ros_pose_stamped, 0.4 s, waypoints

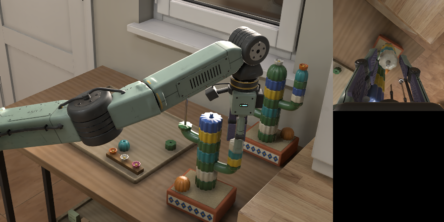R 642 -488 227, 0 -1 -100, -80 -60 1, 43. Base. Camera -208 -955 860, 67 54 -50, 64 -77 3
pose: {position: {x: 0.6418, y: -0.4884, z: 0.2269}, orientation: {x: 0.894, y: -0.449, z: -0.001, w: 0.004}}
gripper: {position: 0.0431}
base: {forward: 0.0000, left: 0.0000, turn_left: 0.000}

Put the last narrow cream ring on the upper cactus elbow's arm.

pose: {position: {x: 0.6418, y: -0.4877, z: 0.2327}, orientation: {x: 0.894, y: -0.449, z: -0.001, w: 0.003}}
gripper: {position: 0.0485}
